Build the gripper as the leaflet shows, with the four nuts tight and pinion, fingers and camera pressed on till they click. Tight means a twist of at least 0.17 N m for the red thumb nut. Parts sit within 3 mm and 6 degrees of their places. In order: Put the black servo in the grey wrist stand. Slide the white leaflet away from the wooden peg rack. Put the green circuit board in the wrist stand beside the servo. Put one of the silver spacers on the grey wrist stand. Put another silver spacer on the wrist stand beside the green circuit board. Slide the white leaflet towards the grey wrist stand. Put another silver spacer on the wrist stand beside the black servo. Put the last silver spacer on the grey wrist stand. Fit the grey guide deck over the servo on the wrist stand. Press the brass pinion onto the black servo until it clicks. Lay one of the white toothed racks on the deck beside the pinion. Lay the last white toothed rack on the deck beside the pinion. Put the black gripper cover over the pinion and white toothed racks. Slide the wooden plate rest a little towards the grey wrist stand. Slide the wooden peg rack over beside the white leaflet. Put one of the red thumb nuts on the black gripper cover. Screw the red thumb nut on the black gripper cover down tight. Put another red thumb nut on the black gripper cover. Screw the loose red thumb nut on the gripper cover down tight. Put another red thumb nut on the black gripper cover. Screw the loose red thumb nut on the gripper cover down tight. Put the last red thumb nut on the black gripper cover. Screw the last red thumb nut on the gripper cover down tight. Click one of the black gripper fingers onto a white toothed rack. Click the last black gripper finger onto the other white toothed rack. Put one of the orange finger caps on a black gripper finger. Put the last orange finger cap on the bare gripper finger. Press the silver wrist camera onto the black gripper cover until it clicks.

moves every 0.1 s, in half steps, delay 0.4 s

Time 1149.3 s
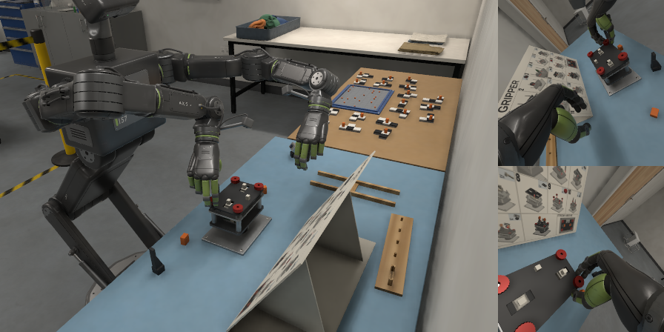C530 R471637441500600500507500400029t515525624i524569626m506569625r490540565l479538558e419559415 L533630475501600499538500593029t515475624i523431625m507430626r490460566l478461560e498583553

R497504501500456500500t500504500i500494500m500496500
R497504501500478500500
Ri500494499m500496500
Rt500503500i500499499m500495500
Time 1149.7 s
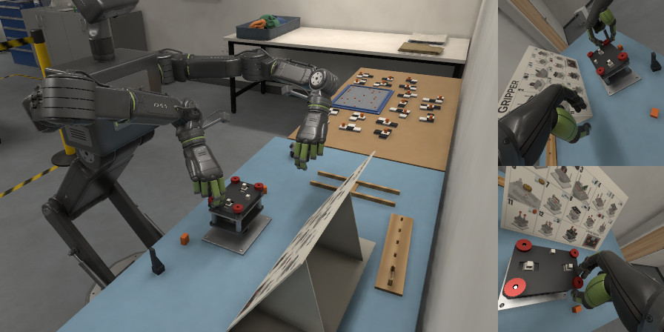C530 R470637441501600500561500421029t515525624i524569626m506569625r490540566l479539559e409560405 L533630474501600500538500593029t515475624i523431625m507430626r490460566l478461560e498583553

Rt500503500
Rt500503500m500501500
Rt500504499i499497500m500497499
Rt501513496i499492498m500492497r500500497l500500498
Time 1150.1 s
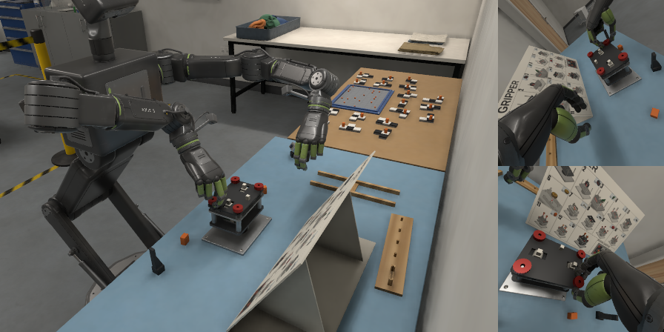C530 R470638441500600500572500431020t515529624i524564625m506565625r490540566l479539559e406561404 L533630474501600500538500593029t515475624i523431625m507430626r490460566l478461560e498583553

Rt502520493i498489497m499488495l501500497
Rt501515495i499491497m499490496r500500497
Rt501515495i499491497r500500497l501501497
Rr500500497
R497498501500504500500r500500497l500500498
R497498501500516500500r500500497l500500498
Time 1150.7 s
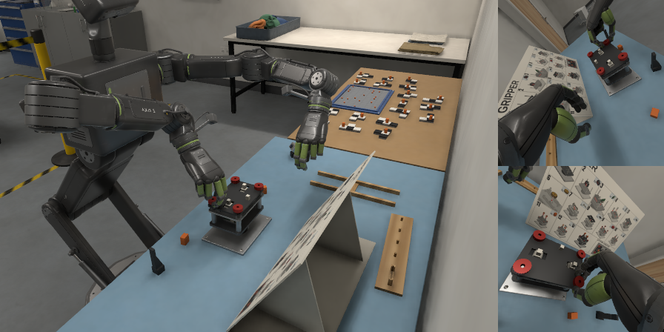C530 R470638441500600500572500430016t515532624i524563625m506563625r490540564l479539557e406561404 L533630474501600500538500593029t515475624i523431625m507430626r490460566l478461560e498583553

R497498503500532500500e528496519
R499498504500548500500r500501497l500501498
R499498504500558500500t503517495i498491498m500489496l500501498
R497498503500562500500t505519494i498490497m500487495e544504535
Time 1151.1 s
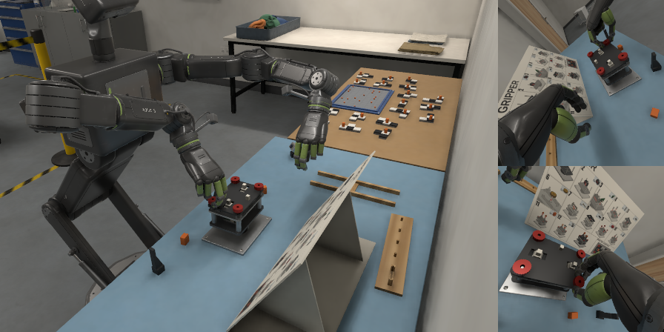C530 R470638441501600500568500427016t515532624i524563625m505563625r490540560l479540554e408561404 L533630474501600500538500593029t515475624i523431625m507430626r490460566l478461560e498583553

R497498503500562500500t508521493i497489497m500485494r499501499l500501499
R497498503500562500500t510522492i497489496m500484493l500501499
R497498503500560500500t512521492r499501499
R499498504502548501500i497487495r500501499
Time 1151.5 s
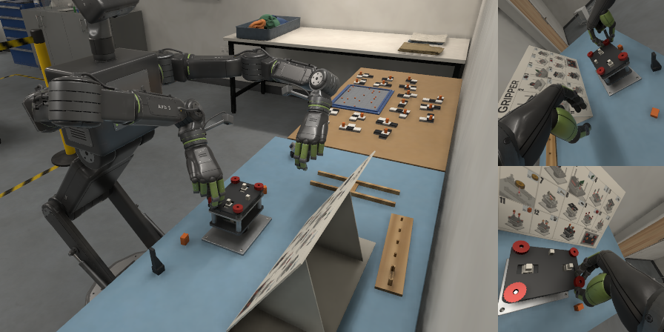C530 R471638441501600500534500406015t509533623i525562625m506565626r491541557l479541552e416561411 L533630474501600500538500593029t515475624i523431625m507430626r490460566l478461560e498583553

R499498504502534501500e518506516
R497498503500518500500
Rt512521492i497489496r500501499
hold
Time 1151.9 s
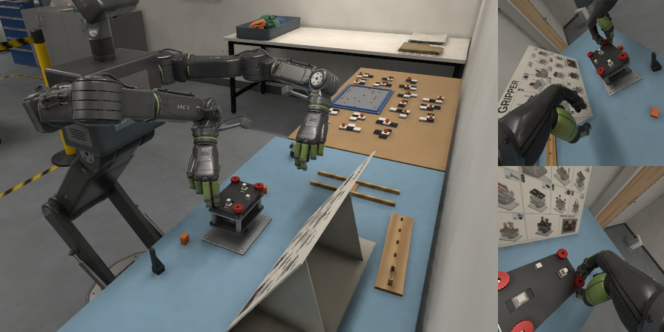C530 R471638441501600500493500400015t511533623i524562625m507565626r490542556l478542551e423564416 L533630474501600500538500593029t515475624i523431625m507430626r490460566l478461560e498583553

hold
Rt509514496i498492498m499489496
Rt502503499i500498499m500497499
Rt500498500i500501500m500501500
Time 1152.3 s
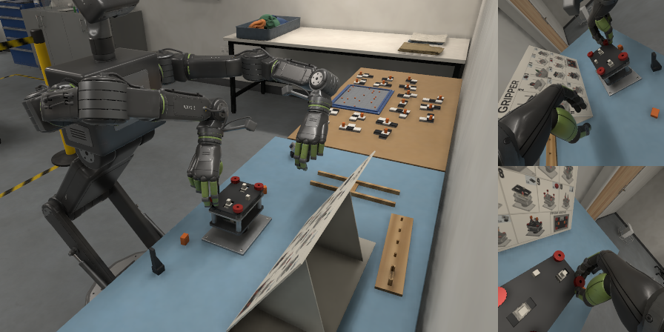C530 R471638441501600500485500401016t511533623i524562625m507565626r490543556l478542551e424564417 L533630474501600500538500593029t515475624i523431625m507430626r490460566l478461560e498583553

Rt500496500i500503500m500503500
Rt500495500i500504500m500504500
hold
R497498501500502500500
Ri499501499m500500499
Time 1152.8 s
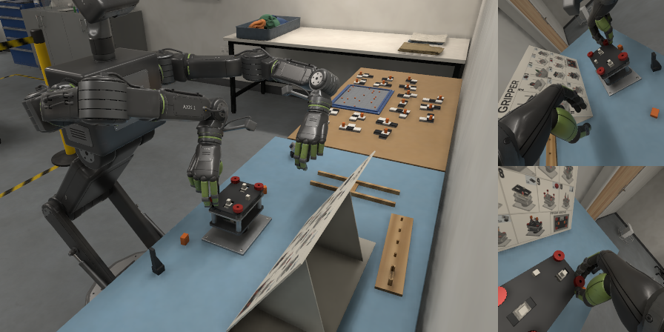C530 R471638442501600500485500401019t510532623i525564625m508568626r490543556l478542551e424564417 L533630474501600500538500593029t515475624i523431625m507430626r490460566l478461560e498583553

R498494499
R498480499i499500500m500499500
R495468496500498500500e490468505
R487466489500494500500i500499500e480456502
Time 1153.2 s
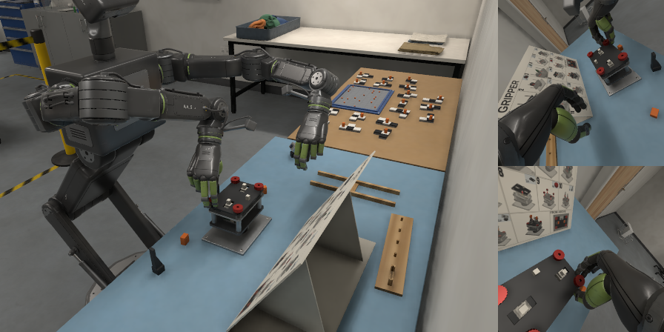C530 R471638442501600500484500401027t510527623i525568625m508571626r490543556l478542551e424564418 L533630474501600500538500593029t515475624i523431625m507430626r490460566l478461560e498583553

R476472482500486500500t502498501i500500501m499500500r500499502l500498504e469466486
R464482468500472500500t503498501i500501500r500498506l500499503
R454494454500458500500t504498501r500498505l501498506
R445504447500446500500m500499500r500497505l500499503
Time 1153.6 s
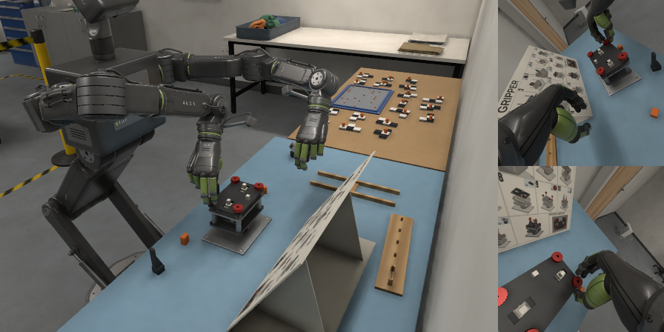C530 R470634441501600500486500401027t510527623i524568625m508570626r490543556l478542551e421558418 L533630474501600500538500593029t515475624i523431625m507430626r490460566l478461560e498583553

R440512445500440500500r500499505l500500503
R436518442500440500500l500500502
R438522443500442500500r500501503e368528440
R444526451500442500500l501500502e364554447
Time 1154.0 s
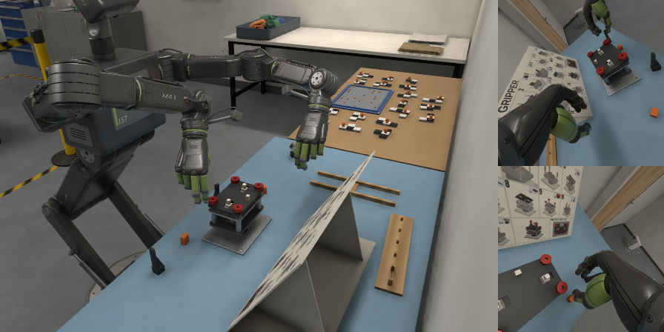C530 R463631433501600500511500401029t514525624i524569625m507570626r490541561l478540555e407555406 L533630475501600499538500593029t515475624i523431625m507430626r490460566l478461560e498583553

R450526459500446500500e366582458
R459526464500454500500l500500501e378580474
R465524470500462500500l500499501e400566492
R472520476498472499500e423550499
